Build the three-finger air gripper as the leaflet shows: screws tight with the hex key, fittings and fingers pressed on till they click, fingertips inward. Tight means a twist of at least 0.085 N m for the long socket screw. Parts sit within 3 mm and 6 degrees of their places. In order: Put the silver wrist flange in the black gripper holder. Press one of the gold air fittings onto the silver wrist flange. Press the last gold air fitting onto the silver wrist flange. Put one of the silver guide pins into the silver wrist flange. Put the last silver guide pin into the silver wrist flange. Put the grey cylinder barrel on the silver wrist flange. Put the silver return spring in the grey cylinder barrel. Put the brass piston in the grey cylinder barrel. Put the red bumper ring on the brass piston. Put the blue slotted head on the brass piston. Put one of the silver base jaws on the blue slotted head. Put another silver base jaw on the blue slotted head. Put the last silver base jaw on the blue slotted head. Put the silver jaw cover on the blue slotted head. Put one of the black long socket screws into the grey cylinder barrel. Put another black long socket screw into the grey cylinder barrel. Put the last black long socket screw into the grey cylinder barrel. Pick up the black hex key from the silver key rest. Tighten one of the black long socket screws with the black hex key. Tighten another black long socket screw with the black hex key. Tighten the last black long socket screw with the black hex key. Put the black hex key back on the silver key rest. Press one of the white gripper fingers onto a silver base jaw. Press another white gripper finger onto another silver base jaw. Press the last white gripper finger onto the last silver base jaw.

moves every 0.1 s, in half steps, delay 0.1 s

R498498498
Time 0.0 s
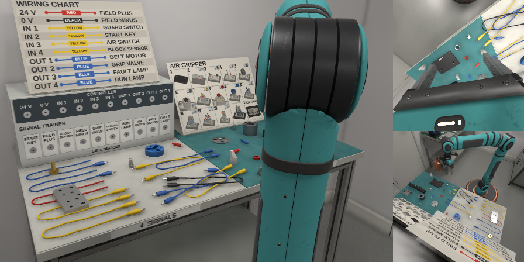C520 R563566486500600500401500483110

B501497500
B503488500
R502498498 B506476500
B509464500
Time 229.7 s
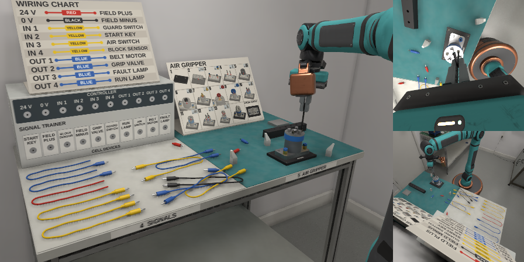C520 R590578516501600500575499434004

R500500498500646500500
R500500498502646500500
R500500498502648500500
R500500498502648500500
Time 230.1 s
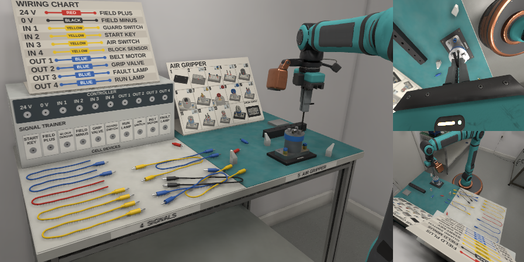C520 R590578516501600499514499401004

R500500498502648500500
R500500498500646500500
R500500498500646500500
R500500498500646500500
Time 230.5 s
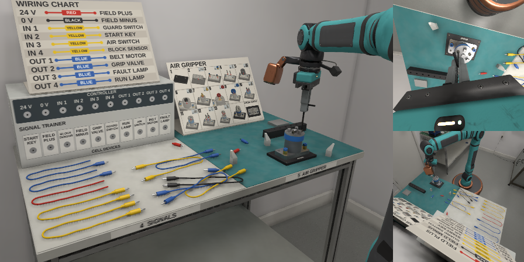C520 R590578516500600499436499423004

R500500498502646500500
R500500498502646500500
R500500498502646500500
R500500498500646500500
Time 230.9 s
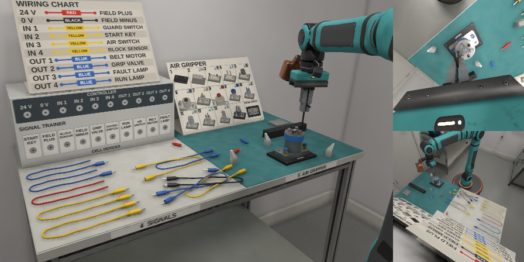C520 R590578516499600500400499505004

R500500498500646498500
R500500498500646498500
R500500498500646498500
R500500498500648500500
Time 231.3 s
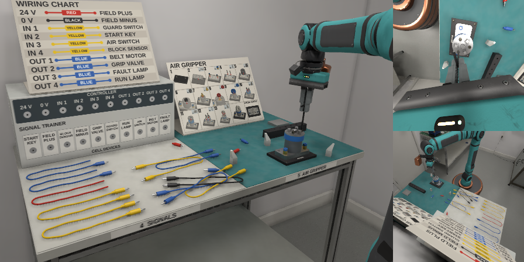C520 R590578516499600500428499569004

R500500498500648500500
R500500498500646500500
R500500498500646500500
R500500498500646500500
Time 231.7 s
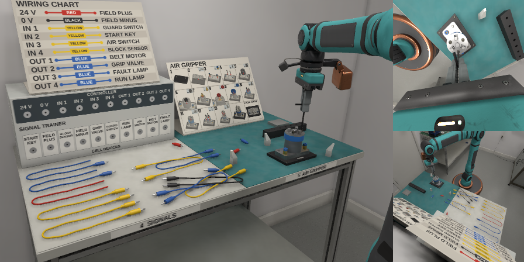C520 R590578516500600501512499599004

R500500498500646500500
R500500498500644500500
R500500498498626500500
R500500498498600500500
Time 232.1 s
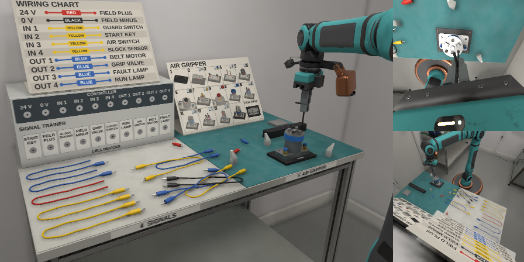C520 R590578516501600501581499559004

R500498498500554500500
R500496498500510500500
R502492498500486500500
R502488498500482500500
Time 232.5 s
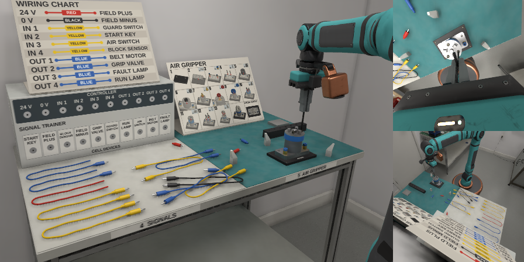C520 R590578516501600501595499532004

R500488498500476500500
R500490498500462500500
R500494498500430500500
R500496498500398500500
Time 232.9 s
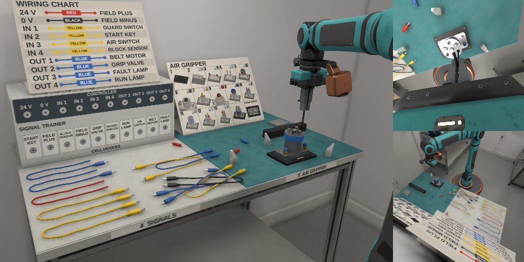C520 R590577516501600500588499548004

R500496498500374500500
R500496498500364500500
R500496498502360500500
R500498498502358500500
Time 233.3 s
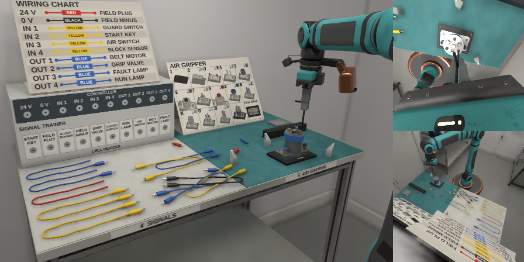C520 R590577516500600500538500593004

R500498498502356500500
R500498498500356500500
R500498498500356500500
R500498498500358500500
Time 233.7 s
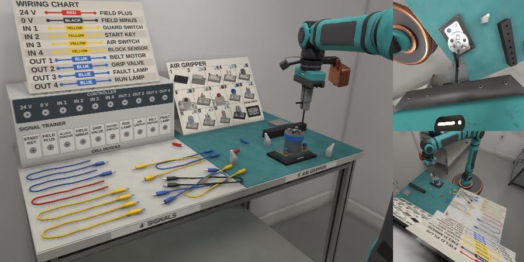C520 R590577516500600500459500591004

R500498498502358500500
R500498498502358500500
R500498498500356500500
R500498498500356500500
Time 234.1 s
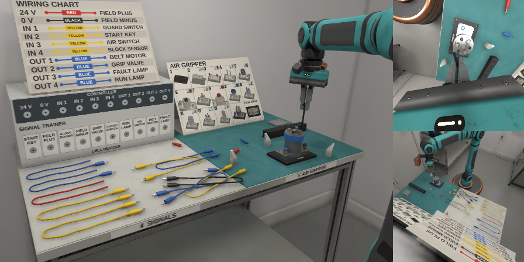C520 R590577516500600500406500534004

R500498498500356500500
R500496498500356502500
R500496498500356500500
R500498498500358500500
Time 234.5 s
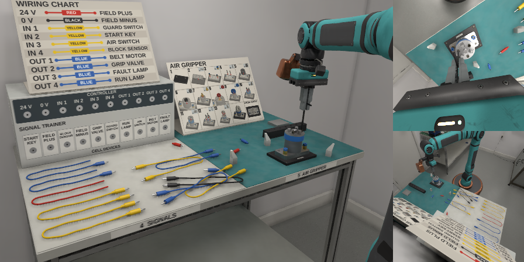C520 R590577516500600500411500455004

R500498498500358500500
R500498498498358500500
R500498498498356500500
R500498498498356500500
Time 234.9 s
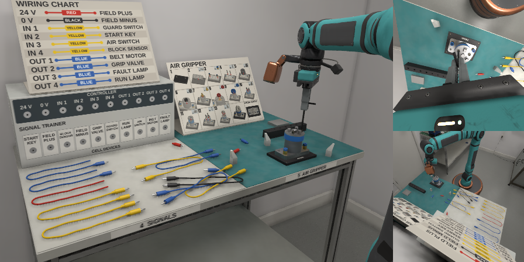C520 R590577516500600500470500405004

R500498496500356500500
R500498496500356500500
R500498496500370500500
R500498498500394498500
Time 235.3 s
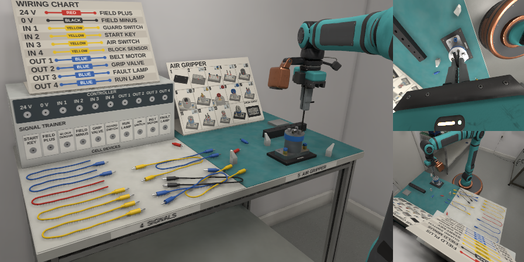C520 R590577516500600500539500408004

R500500498500428498500
R500500498500460498500
R500502498
R500504498
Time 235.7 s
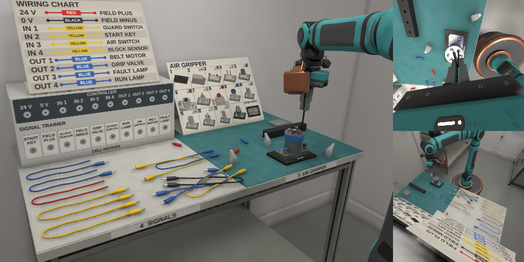C520 R590577516501600500579499438004

R500506500
R500506498
R500506498
hold
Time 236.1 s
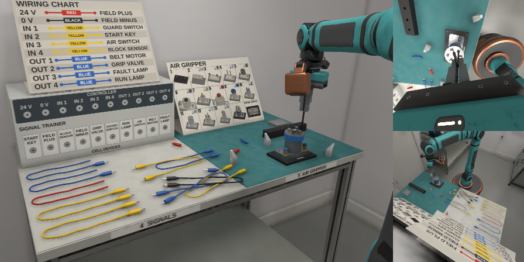C520 R590578516501600500579499439004

R500500498498500500500
hold
hold
hold
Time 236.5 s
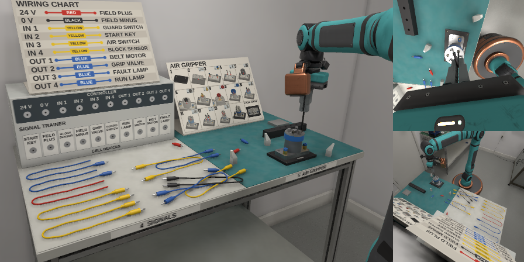C520 R590578516501600500579499439004

R500500498500528500500
R500500498500558500500
R500500498500594500500
R500500498500618502500
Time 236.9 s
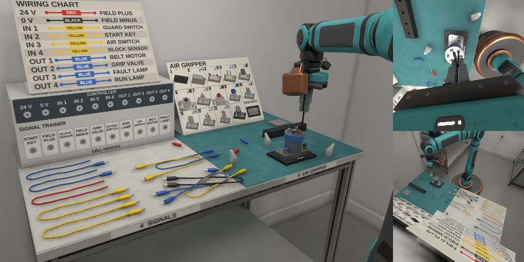C520 R590578516501600500567499426004

R500500498500634502500
R500500498500642500500
R500500498500644500500
R500500498502644500500
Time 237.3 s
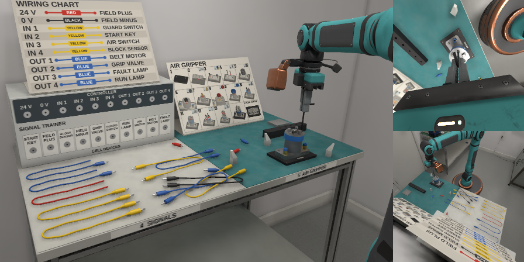C520 R590578516500600499500499400004

R500500498502644500500
R500500498502644500500
R500500498500644500500
R500500498500644500500
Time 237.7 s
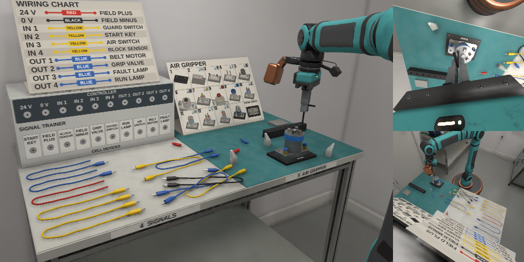C520 R590578516500600499428499431004

R500500498500644500500
R500500498500644500500
R500500498500642498500
R500500498500642498500
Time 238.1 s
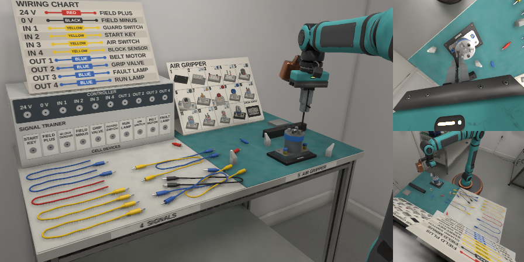C520 R590578516499600500400499504004

R500500498500642498500
R500500498500644498500
R500500496500644500500
R500500496500644500500
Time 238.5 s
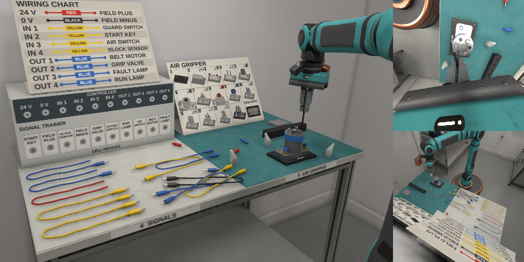C520 R590578516499600500426499568004

R500500496500644500500
R500500498500644500500
R500500498498644500500
R500500498498642500500
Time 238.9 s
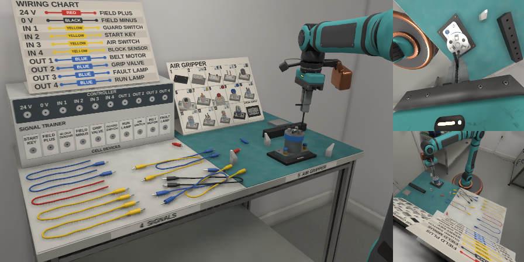C520 R590578516499600501509499600004

R500500498498642500500
R500500498500642500500
R500500498500630500500
R500500498500610500500
